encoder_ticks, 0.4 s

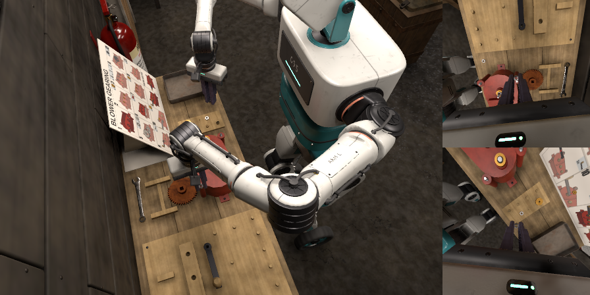R joints 89 55 -92 128 -92 88 -155, 352 -203 934, 1 0 -100, 74 -67 0, 12. L joints 108 29 -113 97 104 -75 157, 469 129 954, 0 1 -100, 100 8 0, 12. Torso joints 382. Base. Camera 459 559 1824, -8 -52 -85, -96 27 -7
3063,2676,1000,3507,997,3047,290,12,3276,2381,764,3149,3237,1191,3832,12,382,0,0,2048

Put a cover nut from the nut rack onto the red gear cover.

3080,2669,1017,3488,1029,3067,271,0,3240,2332,766,3127,3216,1217,3864,0,382,0,0,2048
